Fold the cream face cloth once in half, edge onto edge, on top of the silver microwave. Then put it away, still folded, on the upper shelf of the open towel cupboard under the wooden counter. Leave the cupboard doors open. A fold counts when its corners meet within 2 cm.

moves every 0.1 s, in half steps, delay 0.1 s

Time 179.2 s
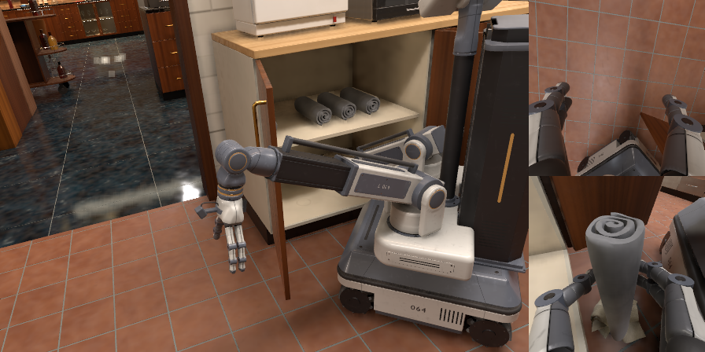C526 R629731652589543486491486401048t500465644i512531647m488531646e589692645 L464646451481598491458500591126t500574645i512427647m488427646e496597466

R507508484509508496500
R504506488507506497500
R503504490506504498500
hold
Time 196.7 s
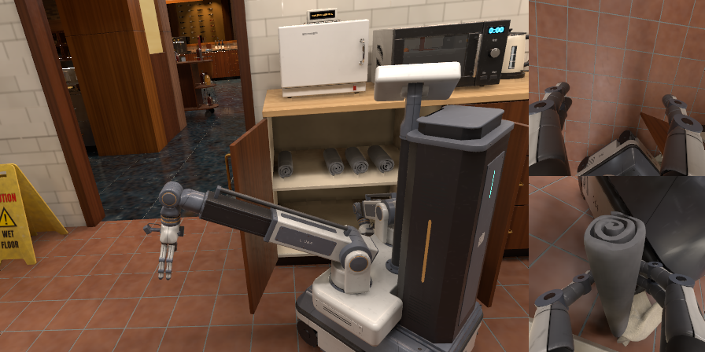C522 R615759602506563423413466465049t500465645i512530646m488531646e614709627 L409665483480598499496500600126t500574645i512427647m488427646e444616484

R494506508498488513500
R491508508500488514500
R491510508500488514500
R489514508498488516500t500527492m500481495
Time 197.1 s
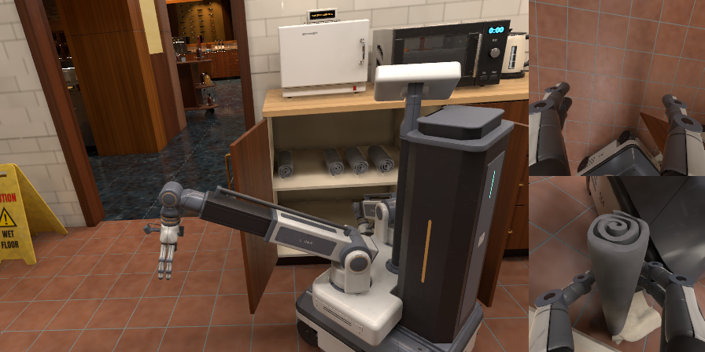C522 R614760603507563423418459459048t500465645i512531646m488530646e613710629 L409665483480598499496500600126t500574645i512427647m488427646e444616484

R490514507498490516500
R491514505498492513500
hold
hold
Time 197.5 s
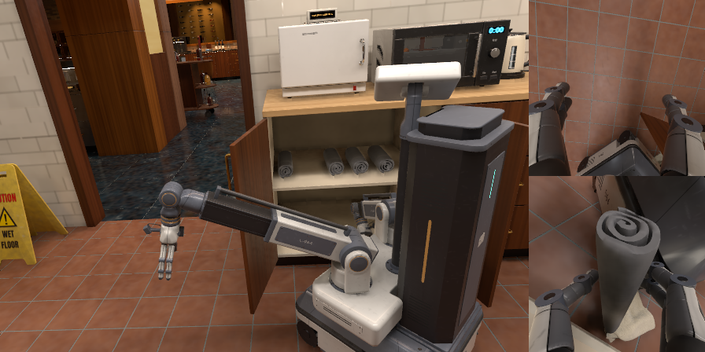C522 R614760605509562422423455455048t500467644i512532646m488531646e612711630 L409665483480598499496500600126t500574645i512427647m488427646e444616484

hold
R494510500503496506500
R496506498506494506500
R497500497507492504500
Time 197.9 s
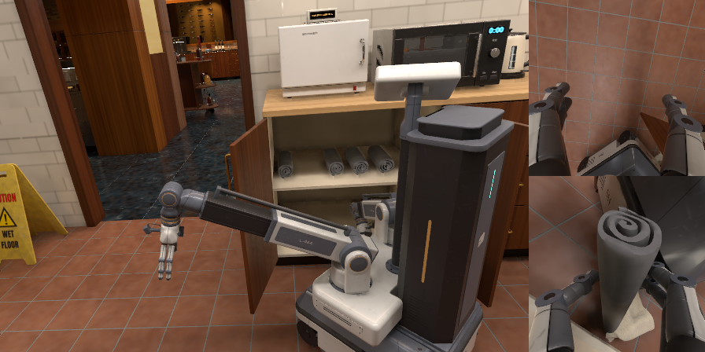C522 R614760605510563423424455453048t500467644i512532646m488531646e611710630 L409665483480598499496500600126t500574645i512427647m488427646e444616484

R499494496507490504500
R499488496507488504500
R502482496508488503500
R504480496508488503500
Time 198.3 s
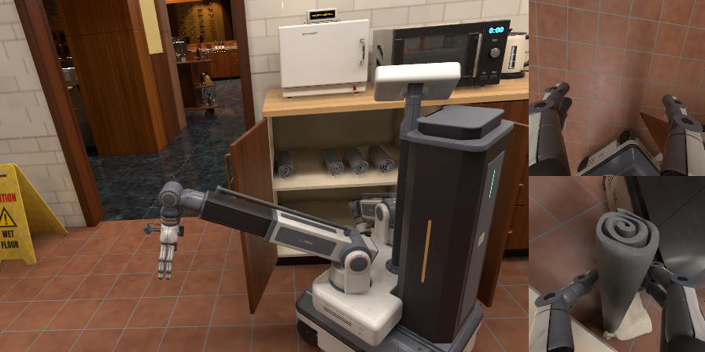C522 R614759604515568428428458445048t500466644i512532646m488531646e609706626 L409665483480598499496500600126t500574645i512427647m488427646e444615484

R504480496507490502500
R503484497507492502500
R503488497504494502500
hold
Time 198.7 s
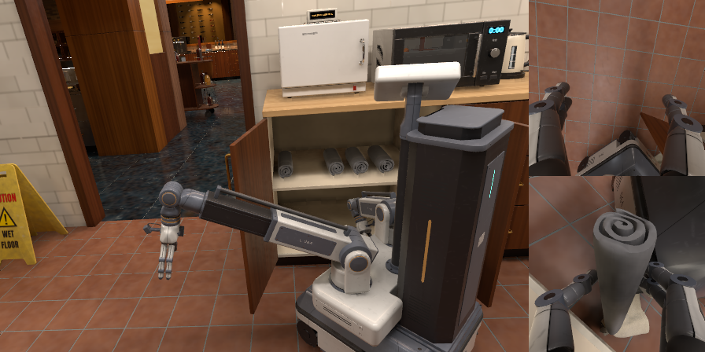C522 R615756604519572433431461439048t500466644i512532646m488531646e608702622 L409665483480598499496500600126t500574645i512427647m488427646e444615484

hold
R500498500500500500500
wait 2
R501496501500496503500
R500496503500492503500
R500496506500486503500
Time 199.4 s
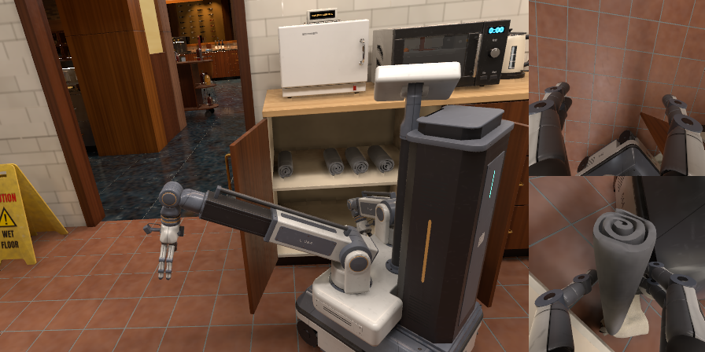C522 R615756604520572433433460437048t500466644i512532646m488531646e607701622 L409665483480598499496500600126t500574645i512427647m488427646e444616484

R498496507501482504500
R498492507500476506500
R497490508498472507500
R496488510498470507500
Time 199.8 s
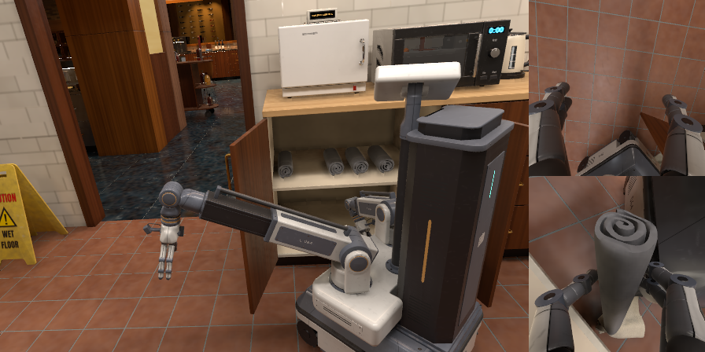C522 R615755606528573437443460428048t500466644i512532646m488531646e603700622 L409665483480598499496500600126t500574645i512427647m488427646e444616484

R496486510497470508500
R493484510496470510500
R491484511493470510500
R487482512493470510500
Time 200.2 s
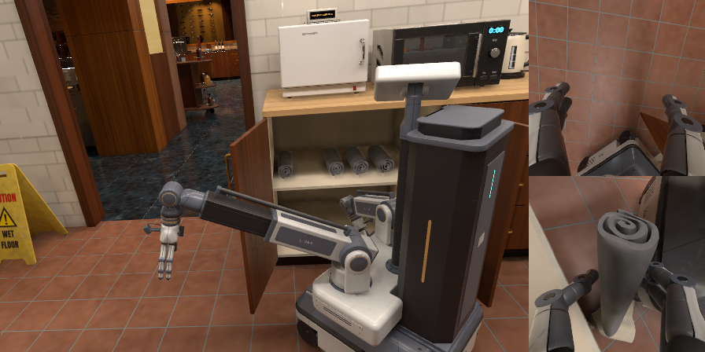C522 R614753608537574444461458418048t500466644i512532646m488530646e598698621 L409665483480598499496500600126t500574645i512427647m488427646e444616484

R484484512493470510500
R480484514491470508500
R476486515491468508500
R470488515491468508500
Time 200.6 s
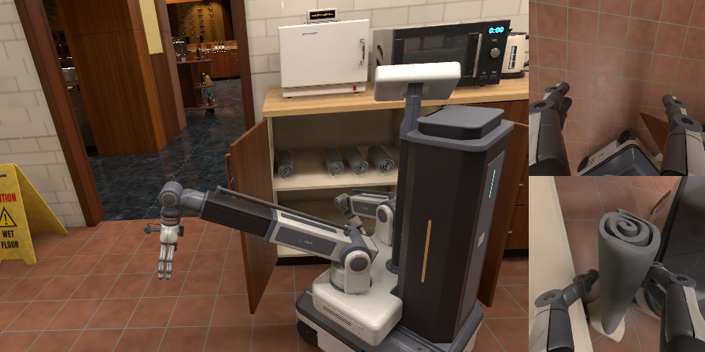C522 R611750612545575451480455413047t500466644i512531646m488530646e592696621 L409665483480598499496500600126t500574645i512427647m488427646e444615484

R464490515493470507500
R457490513496470507500
R450492512500470506500
R445494509504472504500
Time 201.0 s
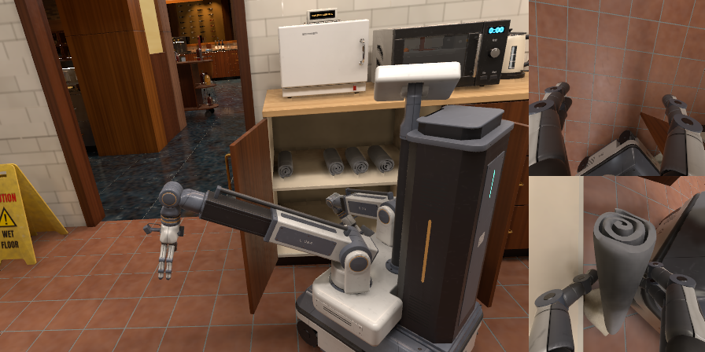C522 R603749616551576460501453412048t500466644i512531646m488530646e582694619 L409665483480598499496500600126t500574645i512427647m488427646e444616484

R439494503508474503500
R436494497514474503500
R435492490518476502500
R434490486520480500500
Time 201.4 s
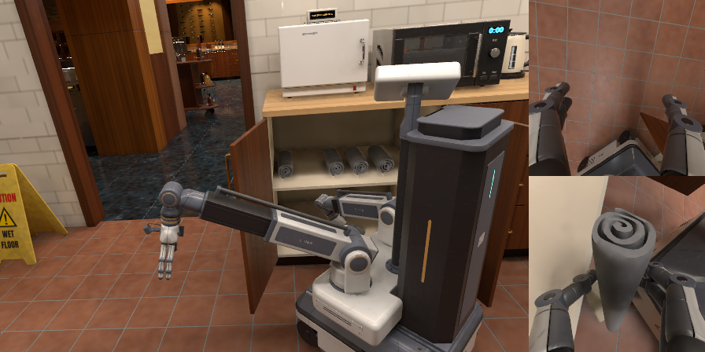C522 R591748616557579477519460410048t500466644i512531646m488530646e569692611 L409665483480598499496500600126t500574645i512427647m488427646e444616484

R437486483520480500500
R440482480521482502500
R440478478523482500500
R441474476523482500500
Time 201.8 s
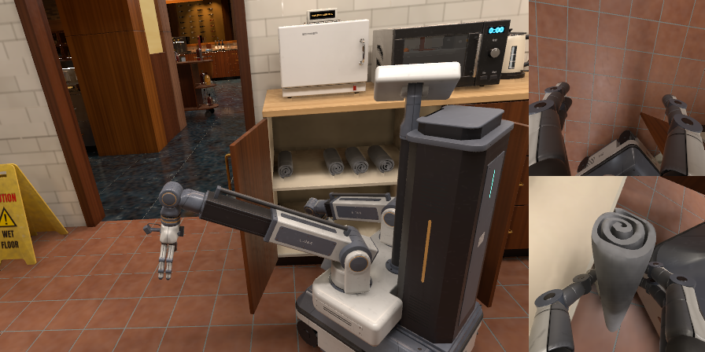C522 R577745613559580498531474409048t500466644i512531646m488530646e559689598 L409665483480598499496500600126t500574645i512427647m488427646e444616484

R444470476521482499500
R448464478523484498500i500481495
R450460479523484498500
R454456481521484499500
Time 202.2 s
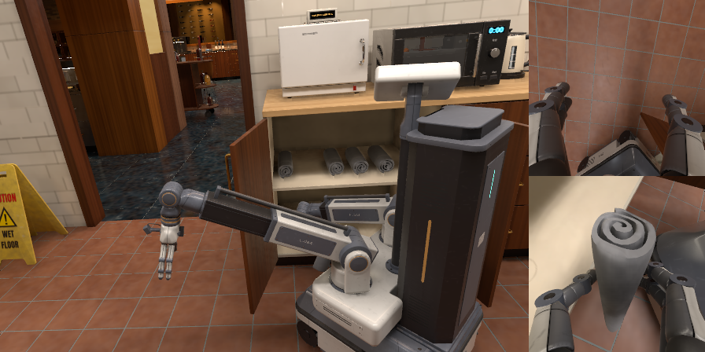C522 R566739609560578519543489410048t500466644i512531646m488531646e550685585 L409665483480598499496500600126t500574645i512427647m488427646e444616484

R457454481521486499500
R461454479521494502500
R465460475521500508500
R471468473521508513500
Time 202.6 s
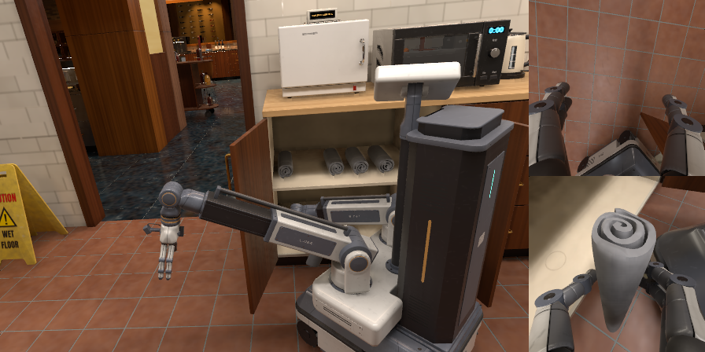C522 R556730605558574535550503413048t500466644i512531646m488531646e544680575 L409665483480598499496500600126t500574645i512427647m488427646e444616484

R475474468518516516500
R477478464517520520500
R478480463518522522500
R480480464518522522500
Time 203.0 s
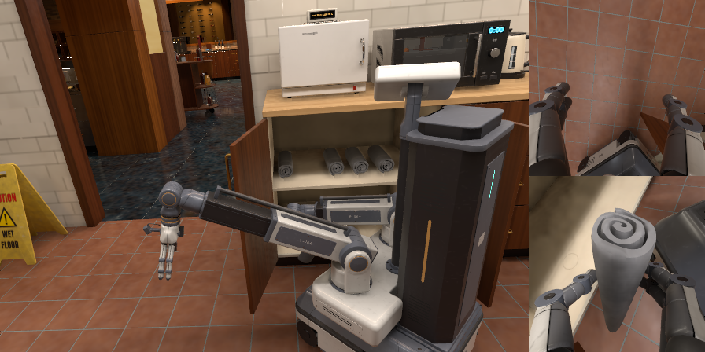C522 R551725599553575540538521410048t500466644i512531646m488531646e543676567 L409665483480598499496500600126t500574645i512427647m488427646e444616484

R480480464516522523500
R480482464515522522500
R481482466515522522500
R479480467516522523500
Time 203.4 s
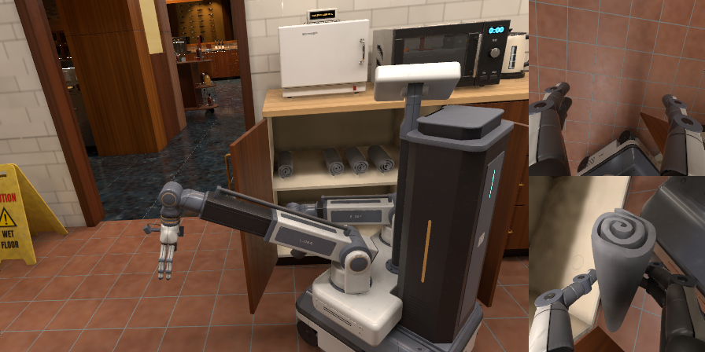C522 R546722591548578541519536409049t500466644i512532646m488531646e542672561 L409665483480598499496500600126t500574645i512427647m488427646e444616484

R481478468516524523500
R481476471514524523500
R479474473514522523500
R481472474515522524500
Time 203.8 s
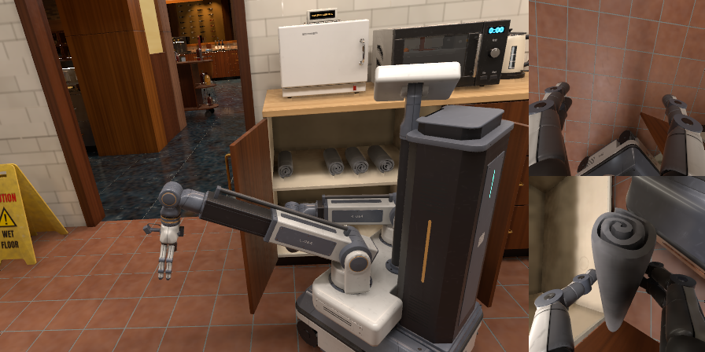C522 R542718585542580543497548412049t500466644i512532646m488531646e541668556 L409665483480598499496500600126t500574645i512427647m488427646e444616484

R481470474515522524500
R482468478512522524500
R481464480512522524500
R482462484512522524500
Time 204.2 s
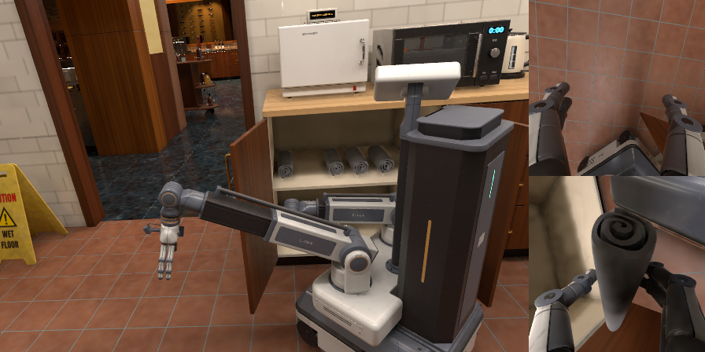C522 R537712580535582545475554420049t500466644i512532646m488531646e541662551 L409665483480598499496500600126t500574645i512427647m488427646e444616484

R482460484514520526500
R483456488512520527500
R485452490511522529500
R486450494509522527500
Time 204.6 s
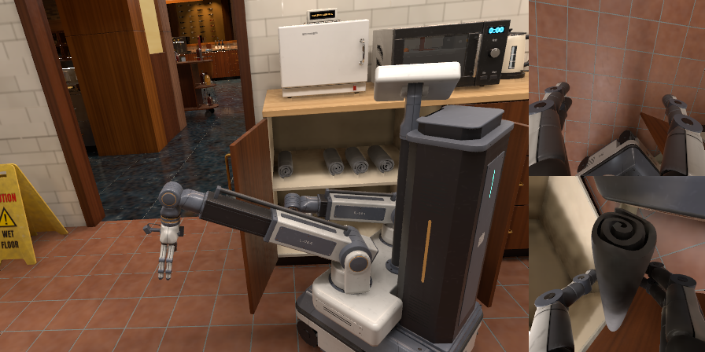C522 R533704577527584547453554431049t500466644i512532646m488531646e542655548 L409665483480598499496500600126t500574645i512427647m488427646e444616484

R487448498509520527500
R489444503509520527500
R491440505509520527500
R494438508508520528500
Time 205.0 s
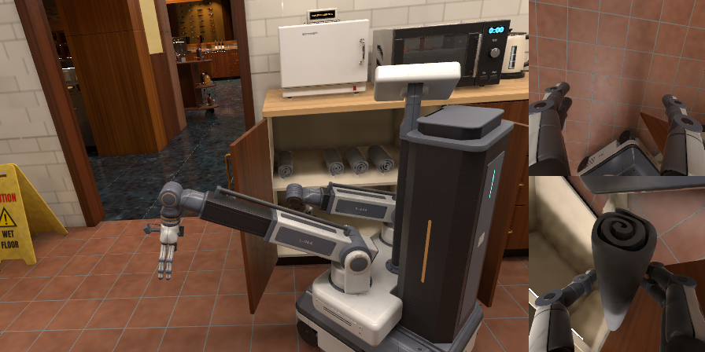C522 R530693577518585549433547443049t500466644i512532646m488531646e544646547 L409665483480598499496500600126t500574645i512427647m488427646e444616484

R497438514508522528500
R498438521507522527500
R499436525504522527500
R505436531502522528500
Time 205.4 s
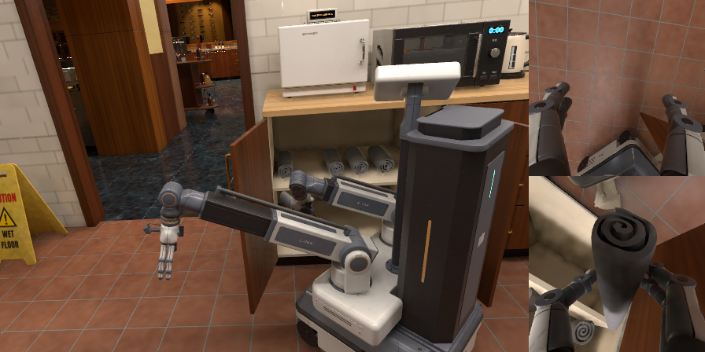C522 R529680580509586551417535456049t500466644i512532646m488531646e548636550 L409665483480598499496500600126t500574645i512427647m488427646e444616484

R511438537502522528500
R515442544501522527500
R516446551499524525500
R520454558498526524500
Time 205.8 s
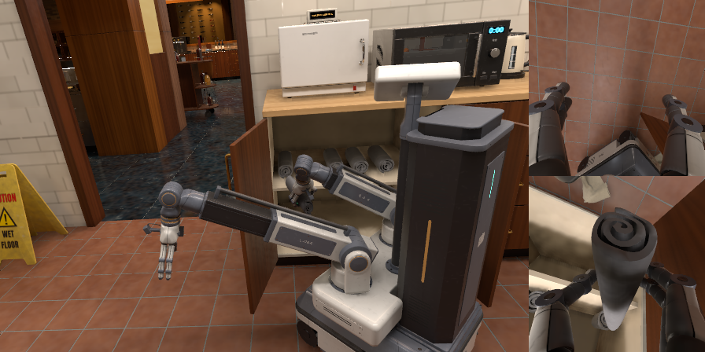C522 R531668589500587550406517471049t500466644i512532646m488531646e553626557 L409665483480598499496500600126t500574645i512427647m488427646e444616484

R523462564497526523500
R525470570494526523500
R527480571492524521500
R527490568493522518500
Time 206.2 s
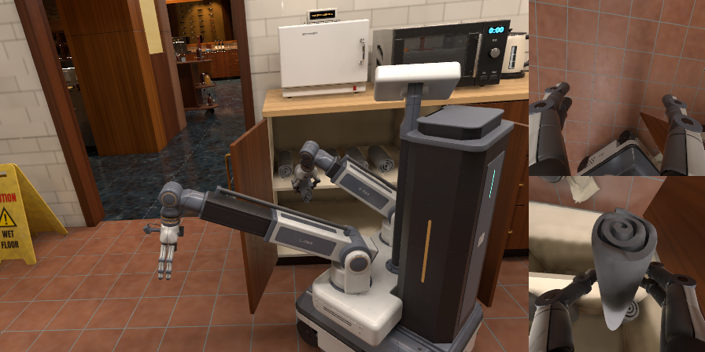C522 R535661602494588547401499489049t500466644i512532646m488531646e560621570 L409665483480598499496500600126t500574645i512427647m488427646e444616484

R523496561494520514500
R517498544496516510500
R511498529498510507500
R505498514
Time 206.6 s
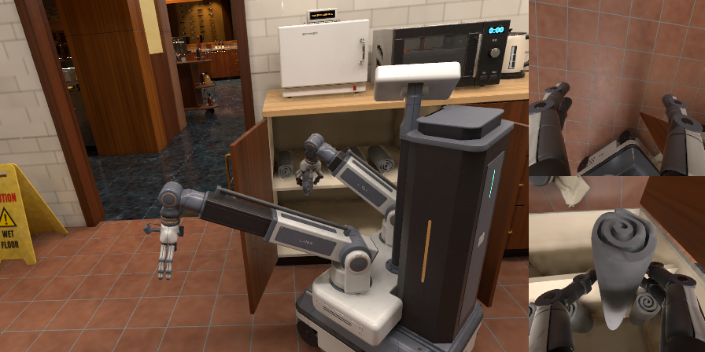C522 R539661614492590543401490503049t500466644i512532646m488531646e563620579 L409665483480598499496500600126t500574645i512427647m488427646e444616484

hold
hold
hold
R504498510
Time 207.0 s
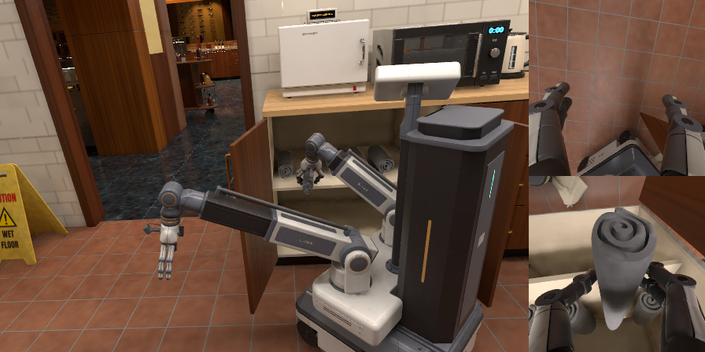C522 R540661615491590543401489503049t500466644i512532646m488531646e563620579 L409665483480598499496500600126t500574645i512427647m488427646e444616484

R507498524501500499500
R510498543501498499500
R512496558502496496500
R513496568502496496500
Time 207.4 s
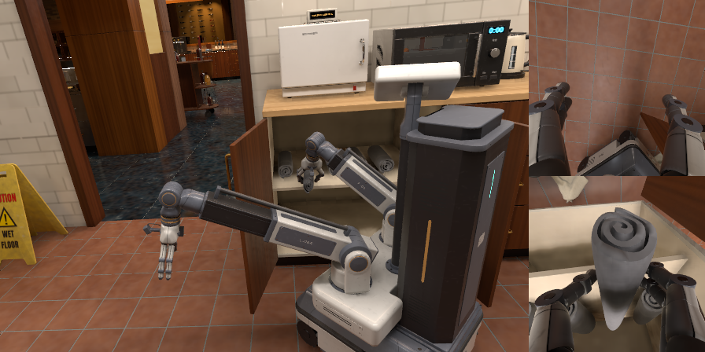C522 R542662623492590543400490502049t500466644i512532646m488531646e564620586 L409665483480598499496500600126t500574645i512427647m488427646e444616484

R514496572502496496500
R515496574503496497500
R515498574503496497500
R513498571503496497500
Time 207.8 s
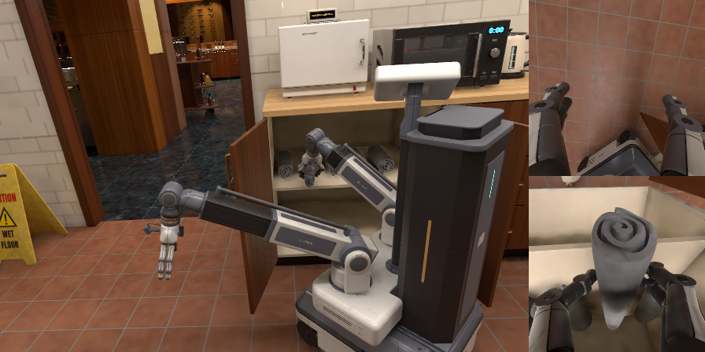C522 R544662639493590543400493499049t500466644i512532646m488531646e565620598 L409665483480598499496500600126t500574645i512427647m488427646e444616484

R511498570500498497500
R509498567500498497500
R509498567
R507496565501498499500
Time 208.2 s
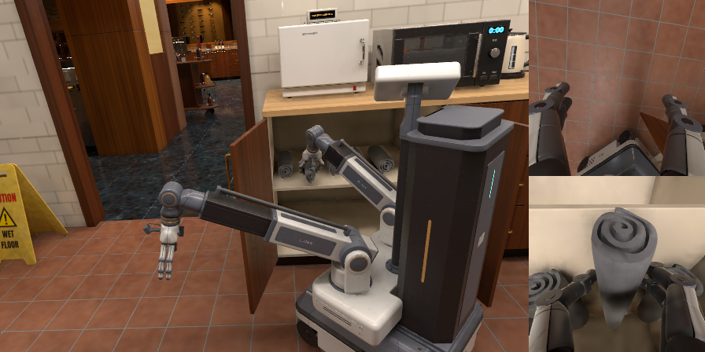C522 R546662653494590542400495497049t500466644i512532646m488531646e565619611 L409665483480598499496500600126t500574645i512427647m488427646e444616484

R507498565500498497500
R507498565500498497500
R506498564501498499500
R504500560501498499500
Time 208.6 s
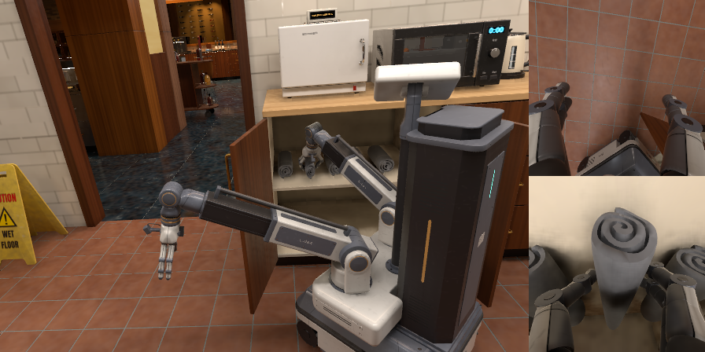C522 R548663667495591541400496496049t500466644i512532646m488531646e565618624 L409665483480598499496500600126t500574645i512427647m488427646e444616484

R506502552499498499500
R503506538
R502510526
R501512513500500500500
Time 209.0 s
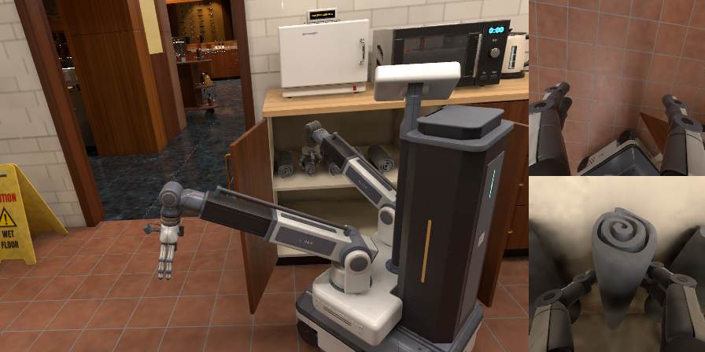C522 R548665676495591540400497495049t500466644i512532646m488531646e564619632 L409665483480598499496500600126t500574645i512427647m488427646e444616484

R503510506
R501506501
R500502500
hold
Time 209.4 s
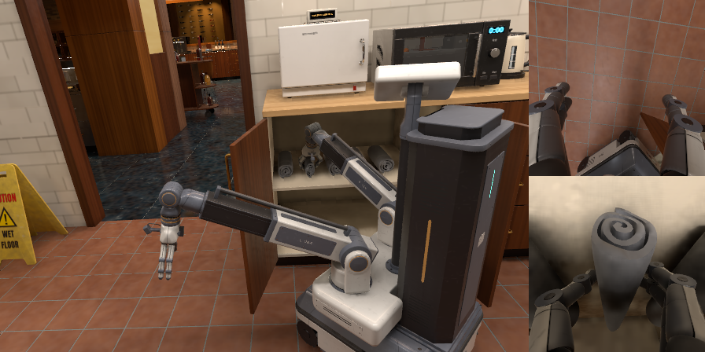C522 R548667677495592540400497495049t500466644i512532646m488531646e565620633 L409665483480598499496500600126t500574645i512427647m488427646e444616484

hold
Rt500514497i500490499m500490498
Rt500501500i500499500m500499500
Rt500499500i500501500m500501500
Rt500498500i500502500m500502500
Rt500498500i500503500m500503500
Rt500494500i500508500m500509500
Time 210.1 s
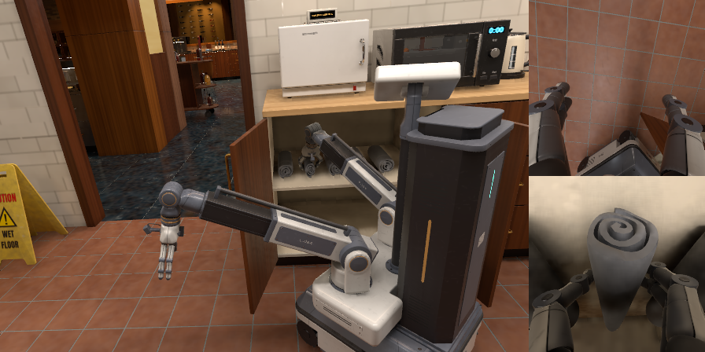C522 R548667676495591540400497495056t500461645i512535646m488534647e565620633 L409665483480598499496500600126t500574645i512427647m488427646e444616484

Rt500484500i500518500m500519500
Rt500476500i500520500m500521500
Ri500515500m500515500
hold
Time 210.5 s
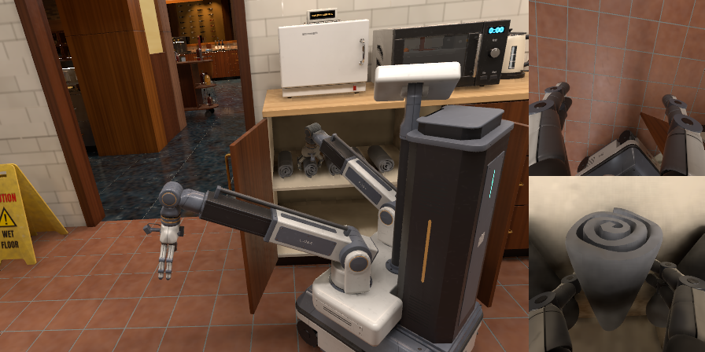C522 R548667677495591540400497495097t500440645i512554647m488554647e564621633 L409665483480598499496500600126t500574645i512427647m488427646e444616484

Rt500501500
Rt500505501
Rt500506501
hold
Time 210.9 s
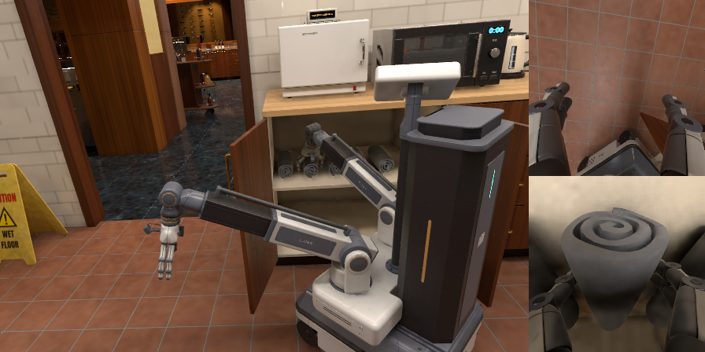C522 R548667677495591540400497495098t500441645i512556647m488556647e564621633 L409665483480598499496500600126t500574645i512427647m488427646e444616484

hold
R501496499t500502500
R502494496
R500490492t500502500
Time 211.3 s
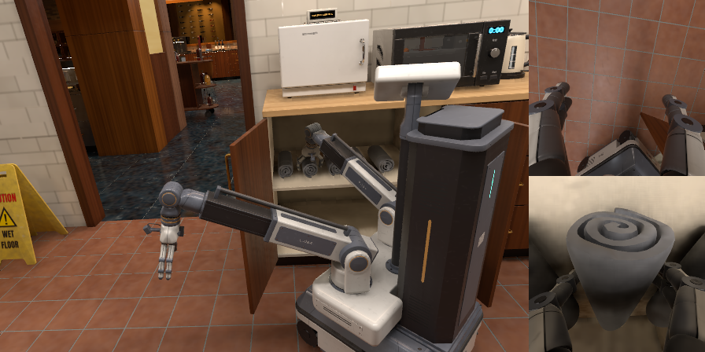C522 R549666676495591540400497495096t500443646i512556647m488556647e565620633 L409665483480598499496500600126t500574645i512427647m488427646e444616484

R499486484
R499482476
R501480463
R500482453
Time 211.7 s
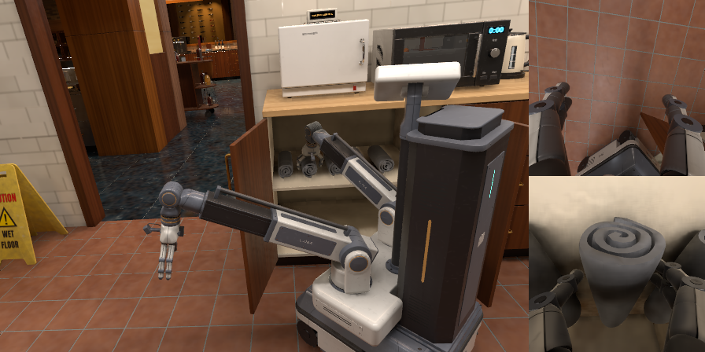C522 R548663671495591540400497495095t500443646i512556647m488556647e565618628 L409665483480598499496500600126t500574645i512427647m488427646e444616484

R500484445
R498486441
R499488435
R499490429t500499500
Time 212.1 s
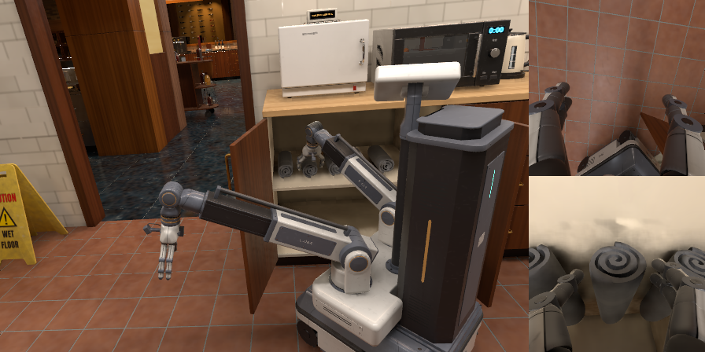C522 R548661659495591540400497495095t500444646i512556647m488556647e565617617 L409665483480598499496500600126t500574645i512427647m488427646e444616484

R499492424
R499494421497500500500
R497494422
R497494428
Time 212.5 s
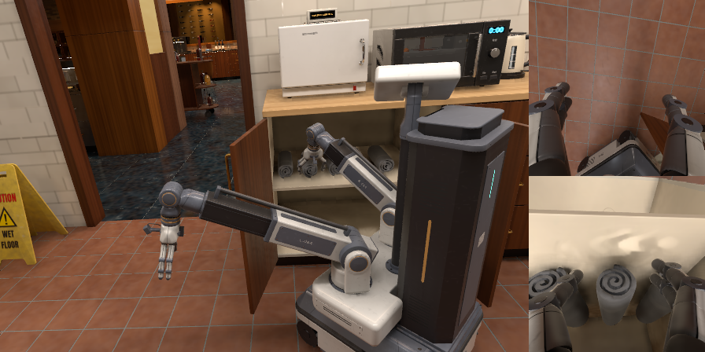C522 R547660643495592540400497495096t500443646i512556647m488556647e565617604 L409665483480598499496500600126t500574645i512427647m488427646e444616484

R498496443
R501496463
R500498483
R500498494
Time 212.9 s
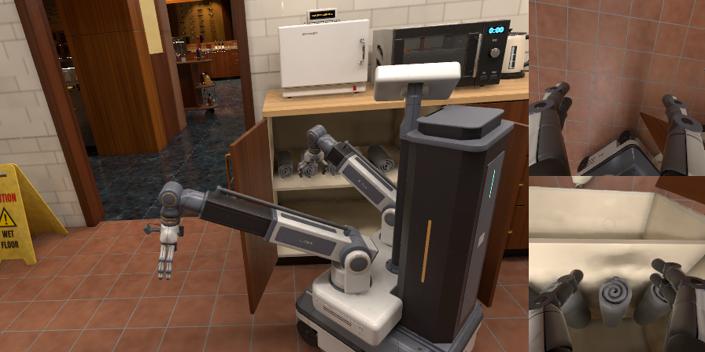C522 R547659634495592540400497495096t500443646i512556647m488556647e566617596 L409665483480598499496500600126t500574645i512427647m488427646e444616484

hold
hold
R500504492t500504500i500496500m500497500
R500512480497498497500t500512500i500488500m500489500
R501524466493496493500i500488500
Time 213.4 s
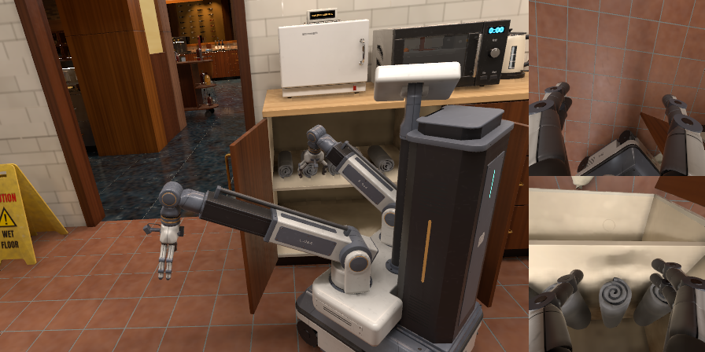C522 R547660633495592539400497495093t500444646i512554647m488555647e565618595 L409665483480598499496500600126t500574645i512427647m488427646e444616484

R499538456490496490500t500509500i500488500m500489500
R500556450489496488500t500505500i500488500m500489500
R501568449486496486500t500503500i500488500m500488500
R502578456485496484500t500505500i500490500m500488500
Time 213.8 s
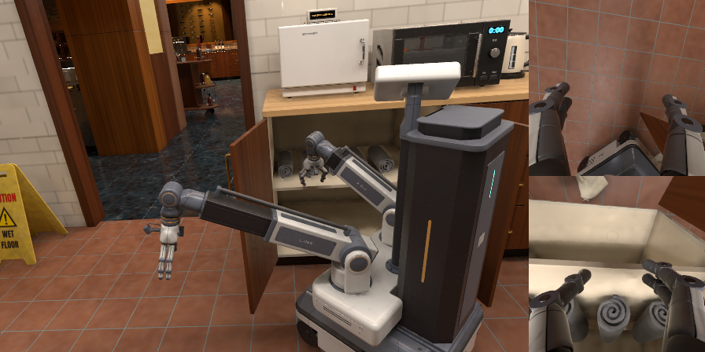C522 R546670623501594533400504492068t500455646i512539647m488541647e563626590 L409665483480598499496500600126t500574645i512427647m488427646e444616484

R501584466485496484500t500507500i500495500m500495500
R500590477485496484500t500511500i500497500m500495500
R503590486483496486500t500508499i500493499m500493499
R504592490485496487500t500502500i500498500m500498500
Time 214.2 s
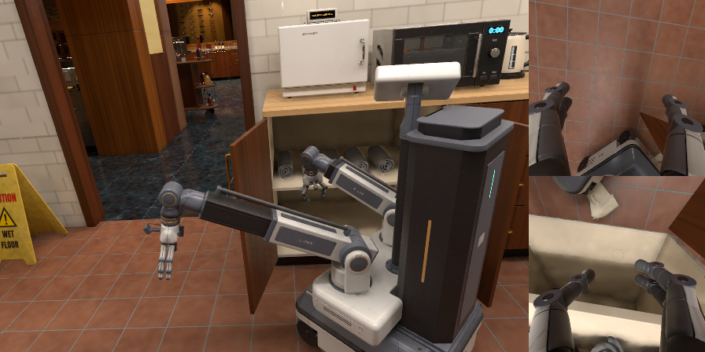C522 R547688617512597523402515488051t500464646i512532647m488533647e559640590 L409665483480598499496500600126t500574645i512427647m488427646e444616484

R506592492486496488500t500506499i500495499m500495499
R507592493486496488500t500502500i500502500m500502500
R509592495487496490500
R510592496489494491500
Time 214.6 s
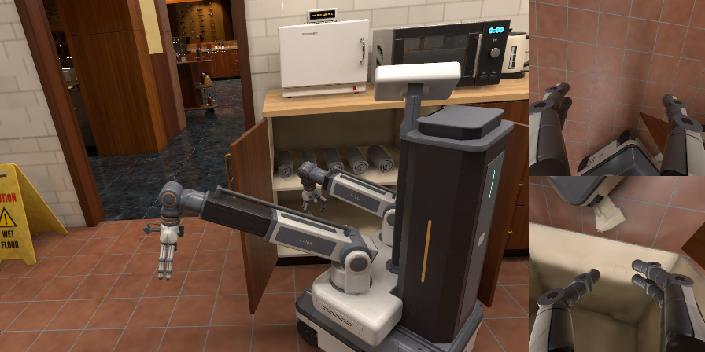C522 R548708615521597513404523483043t500469645i512529646m488529646e556655593 L409665483480598499496500600126t500574645i512427647m488427646e444616484

R511592495489494491500
R511592492489494494500
R512592489489492497500
R513590488489490497500
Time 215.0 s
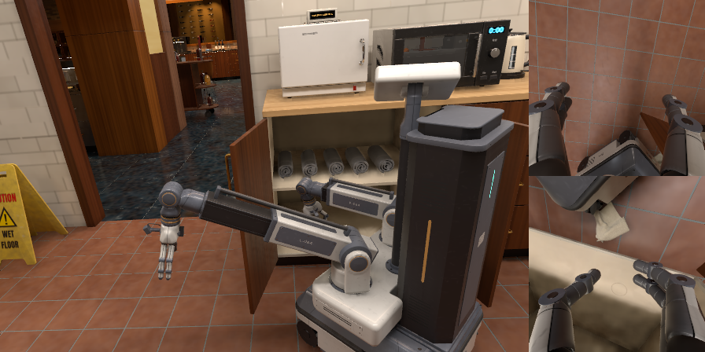C522 R551728613526596506406527477045t500468645i512531646m488531646e556671595 L409665483480598499496500600126t500574645i512427647m488427646e444616484

R516590488490490498500
R514590486492490500500
R514590486491490503500
R513580488493490504500
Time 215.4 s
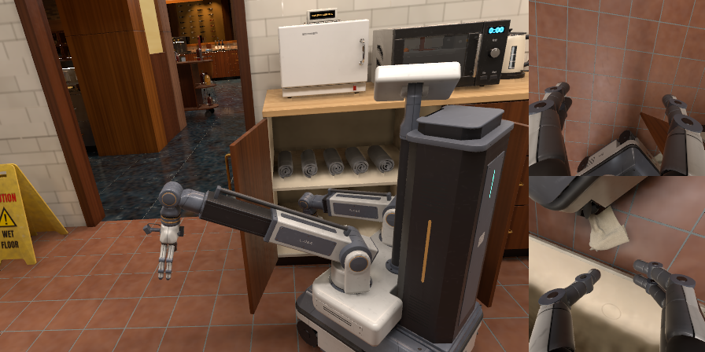C522 R554748610527596501409526468045t500468645i512531646m488531646e558686595 L409665483480598499496500600126t500574645i512427647m488427646e444616484

R512568489494490503500
R509548492497492503500
R506530494497496503500
R503512497
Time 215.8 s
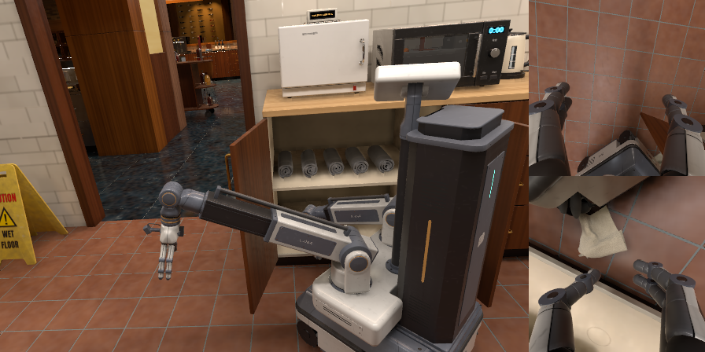C522 R556761608525597499411523462045t500468645i512531646m488531646e560694594 L409665483480598499496500600126t500574645i512427647m488427646e444616484

hold
hold
R504504499501502499500
R507512499503508497500
